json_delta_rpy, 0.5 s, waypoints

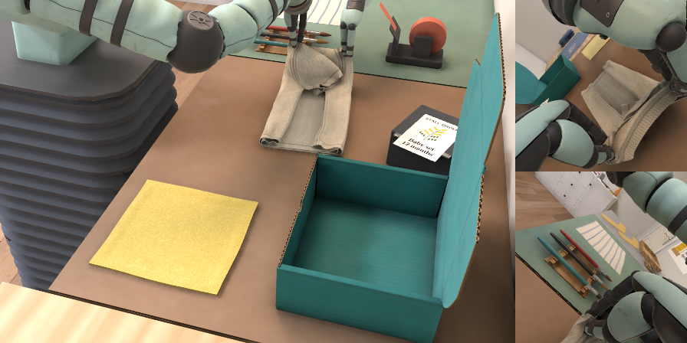R 415 206 87, 0 5 -100, 6 100 5, 0, tips 12 29 105, 20 40 105, 5 41 107. L 525 201 82, 0 4 -100, -3 100 4, 2, tips 10 -34 105, 14 -47 106, 4 -49 104. Base. Camera 657 -894 642, -22 74 -63, 96 28 0

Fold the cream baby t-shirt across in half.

{"right": {"position": {"x": 2.2, "y": -47.0, "z": 26.1}, "rotation": {"roll": 4.6, "pitch": -0.1, "yaw": 1.1}, "thumb": {"thumb_x": 2.8, "thumb_y": 21.1, "thumb_z": -8.2}, "index": {"index_x": -3.7, "index_y": -11.5, "index_z": -5.7}, "middle": {"middle_x": -0.8, "middle_y": -7.7, "middle_z": -4.8}}, "left": {"position": {"x": 1.6, "y": -40.9, "z": 24.2}, "rotation": {"roll": 4.3, "pitch": 0.2, "yaw": 0.7}, "grip": 0.00, "thumb": {"thumb_x": 4.6, "thumb_y": -19.3, "thumb_z": -8.1}, "index": {"index_x": 2.3, "index_y": 15.2, "index_z": -6.2}, "middle": {"middle_x": -0.2, "middle_y": 3.2, "middle_z": -1.6}}}
